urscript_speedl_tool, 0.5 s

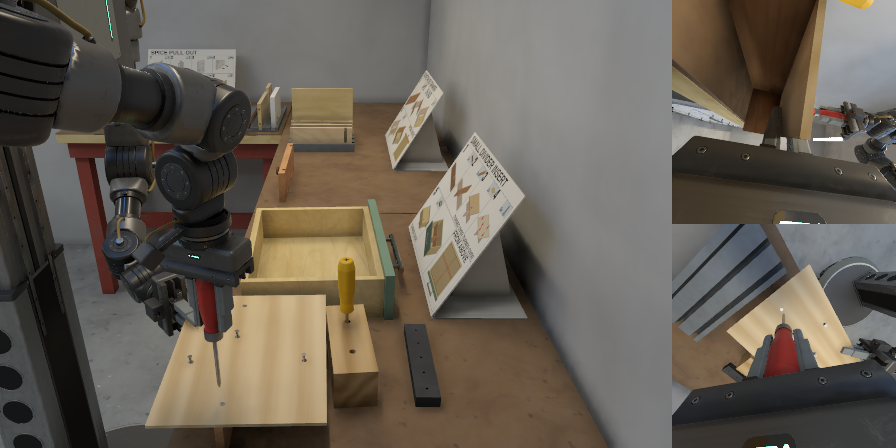R -166 435 633, 0 100 1, -93 -1 37, 27. L -245 581 826, 67 0 -74, 0 -100 0, 9. Base. Camera 1469, 0 42 91, 100 0 0

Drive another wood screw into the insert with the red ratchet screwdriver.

speedl(in_tool([-0.054, 0.018, -0.003, -0.01, 0.01, -2.08]), a=5) # right
rq_move(255) # right
speedl(in_tool([0.000, 0.000, 0.000, 0.00, 0.00, 0.00]), a=5) # left
rq_move(204) # left
set_base([0.000, 0.000, 0.000])
